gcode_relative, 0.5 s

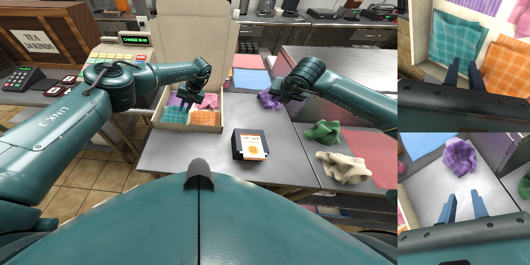R 549 -328 161, 57 -27 -77, -43 -90 0, 30. L 578 70 69, 1 37 -93, -2 -93 -37, 20. Base. Head 0 52. Camera 104 0 497, 62 0 -79, 0 -100 0

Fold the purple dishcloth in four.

T2 G91 G1 X-15.5 Y9.4 Z28.2 A-6.7 B-0.1 C-1.3 S23.7
